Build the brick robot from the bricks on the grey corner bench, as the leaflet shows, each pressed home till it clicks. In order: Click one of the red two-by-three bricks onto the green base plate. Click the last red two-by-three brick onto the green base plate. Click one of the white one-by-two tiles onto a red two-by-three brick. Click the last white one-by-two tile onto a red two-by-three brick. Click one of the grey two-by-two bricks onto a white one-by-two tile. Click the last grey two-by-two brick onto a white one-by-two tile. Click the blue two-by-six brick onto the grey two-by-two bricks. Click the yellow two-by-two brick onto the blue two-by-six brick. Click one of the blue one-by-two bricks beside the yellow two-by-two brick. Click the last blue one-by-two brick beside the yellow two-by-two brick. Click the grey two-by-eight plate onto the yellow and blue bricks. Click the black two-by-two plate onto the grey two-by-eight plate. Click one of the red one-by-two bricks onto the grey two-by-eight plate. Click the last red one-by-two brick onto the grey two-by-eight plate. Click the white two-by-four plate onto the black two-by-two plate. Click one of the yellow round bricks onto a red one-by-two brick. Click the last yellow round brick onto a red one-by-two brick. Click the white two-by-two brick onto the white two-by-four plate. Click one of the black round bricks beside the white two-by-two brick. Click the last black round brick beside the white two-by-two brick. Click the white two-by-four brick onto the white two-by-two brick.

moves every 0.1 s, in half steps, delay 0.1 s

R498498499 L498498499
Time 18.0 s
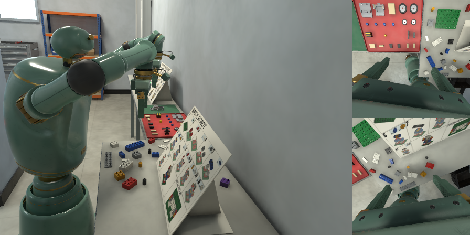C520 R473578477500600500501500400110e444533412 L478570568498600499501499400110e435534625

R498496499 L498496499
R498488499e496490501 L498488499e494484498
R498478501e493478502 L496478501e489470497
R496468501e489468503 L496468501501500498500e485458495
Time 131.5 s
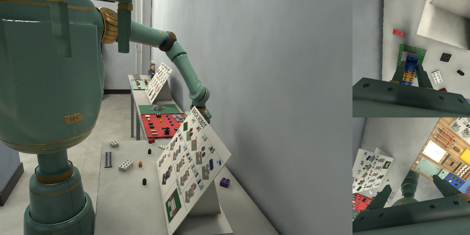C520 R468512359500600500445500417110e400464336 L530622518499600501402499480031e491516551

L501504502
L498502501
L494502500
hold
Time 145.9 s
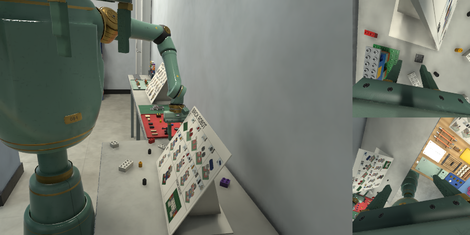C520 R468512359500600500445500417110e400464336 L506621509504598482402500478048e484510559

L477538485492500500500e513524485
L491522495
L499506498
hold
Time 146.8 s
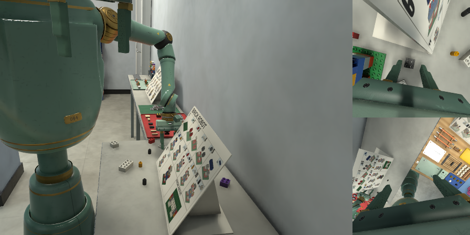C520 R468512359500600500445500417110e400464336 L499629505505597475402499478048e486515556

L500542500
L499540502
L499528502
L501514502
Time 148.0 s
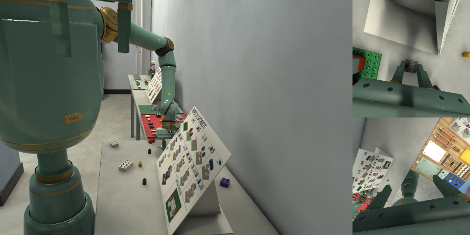C520 R468512359500600500445500417110e400464336 L500639505505597475403499477031e488523552

hold
hold
L498484499
L498468499
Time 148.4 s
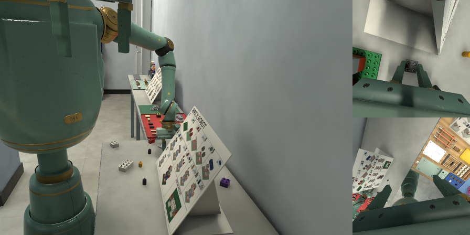C520 R468512359500600500445500417110e400464336 L500638505505597475403499477031e488522553

L498458499
L500456500
L500470500
hold
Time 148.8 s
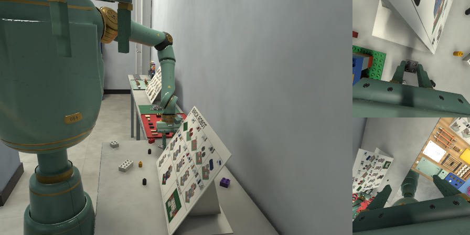C520 R468512359500600500445500417110e400464336 L500630505505597475403500477031e486516556

hold
hold
L503482503
L510462507
L530448519500502500500
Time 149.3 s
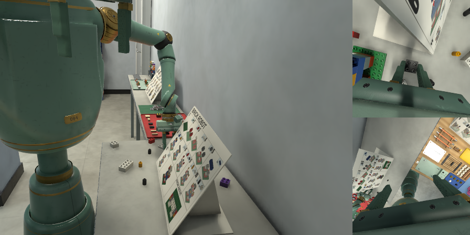C520 R468512359500600500445500417110e400464336 L500629505505597475403499477031e486515556

L549446531
L565448542500502500500
L572452547500504500500
L575458550
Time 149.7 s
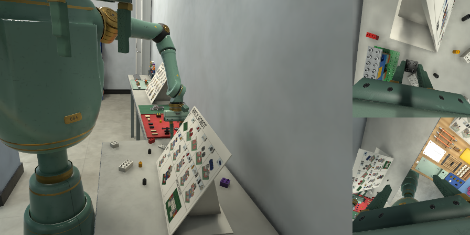C520 R468512359500600500445500417110e400464336 L509618511505597476402500478031e482507560

L571464548
L562478544500502500500
L550492534
L531510522
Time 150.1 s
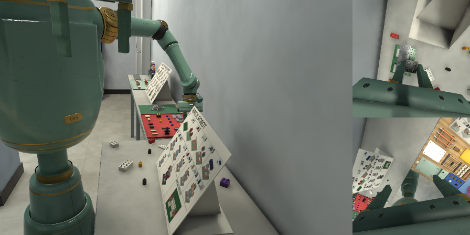C520 R468512359500600500445500417110e400464336 L525611522504597475402499481031e482505561

L515520513
L505522506
L499514502500500500500
L498506499
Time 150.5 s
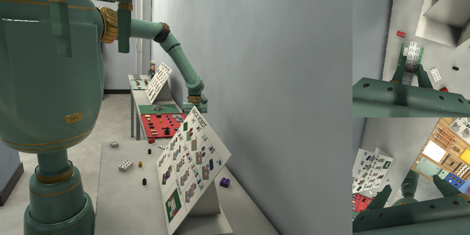C520 R468512359500600500445500417110e400464336 L529614524504597475402499481031e483507560

hold
hold
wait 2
L500504500
L499508498
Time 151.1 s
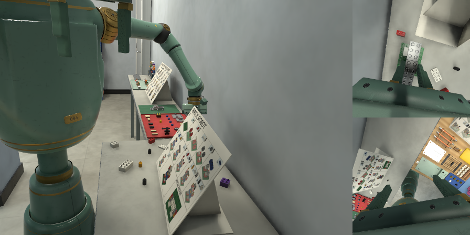C520 R468512359500600500445500417110e400464336 L529615524504597475402499481031e484507559

L500508500
L501502504
L498500501
L495500494
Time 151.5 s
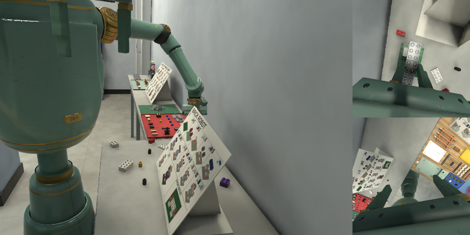C520 R468512359500600500445500417110e400464336 L529616524504597475402499481031e484508559

L496500493
hold
hold
hold
hold
